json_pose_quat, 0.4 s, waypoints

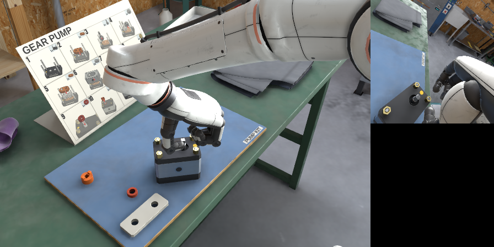R 539 -109 127, 0 0 -100, -46 -89 0, 22, tips 24 36 155, 24 97 156, 9 62 105, -14 57 94, -30 55 84. Base. Camera 199 396 708, 44 -62 -64, -82 -58 0
{"arm": {"position": [0.539, -0.109, 0.127], "rotation": [0.001, -0.972, 0.236, 0.000], "gripper": 0.022, "thumb": [0.024, 0.036, 0.155], "index": [0.024, 0.097, 0.156], "middle": [0.009, 0.062, 0.105], "ring": [-0.014, 0.057, 0.094], "little": [-0.030, 0.055, 0.084]}, "base": [0.000, 0.000, 0.000]}

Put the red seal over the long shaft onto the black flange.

{"arm": {"position": [0.610, -0.006, 0.127], "rotation": [0.000, -0.998, 0.058, 0.000], "index": [0.024, 0.098, 0.156]}}
